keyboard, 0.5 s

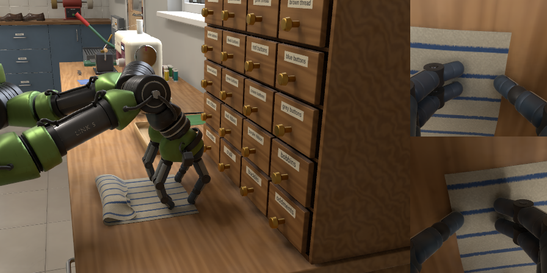R -46 409 846, -2 100 -1, -96 -2 -29, 30, tips 0 -23 145, 12 23 147, -12 24 147. L -81 409 958, -2 100 -1, 96 2 29, 30, tips 0 24 145, 12 -23 146, -12 -23 146. Base. Camera 426, 0 31 95, 100 -1 0

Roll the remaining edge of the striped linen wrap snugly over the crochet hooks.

R> a7 s2 x13 thumb 0 7 0 index 0 -8 0 middle 0 -7 0 L> a7 f1 s2 x10 thumb 0 -6 0 index 0 7 0 middle 0 6 0
